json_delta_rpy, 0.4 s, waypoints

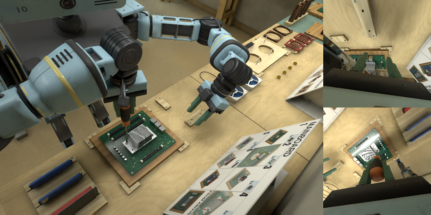R 417 -10 214, -2 1 -100, -36 -93 -1, 29. L 501 226 93, -19 -50 -85, 94 -35 0, 53. Base. Camera 779 -249 721, -45 49 -75, 66 74 8

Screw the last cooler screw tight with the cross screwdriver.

{"right": {"position": {"x": -0.3, "y": 0.1, "z": 0.3}, "rotation": {"roll": 0.1, "pitch": 0.0, "yaw": 47.1}, "grip": 0.00}, "left": {"position": {"x": -0.4, "y": 0.2, "z": -0.1}, "rotation": {"roll": -0.2, "pitch": 0.0, "yaw": 0.0}}, "base": {"forward": -0.3, "left": -0.2, "turn_left": 0.0}}
